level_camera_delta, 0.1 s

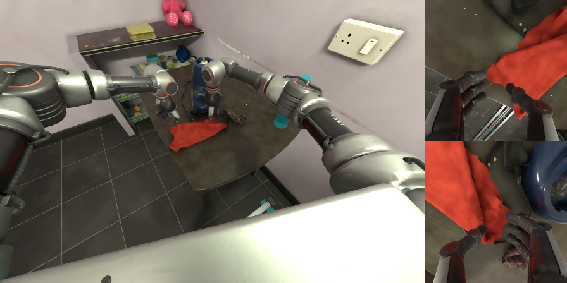R 1 529 572, 0 100 1, 20 -1 98, 33, tips 0 -26 145, 23 24 147, 0 25 146, -23 25 146. L -212 523 524, 0 100 0, 87 0 -49, 34, tips 0 26 145, 23 -25 147, 0 -25 147, -23 -25 147. Base. Head -12 53. Camera 597, 0 80 60, 100 0 0

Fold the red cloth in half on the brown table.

R501493499500500500501t500500500i500500500m500500500r500499501 L500500500500500500499t500500500i500500500m500501500r500500500 B500500500
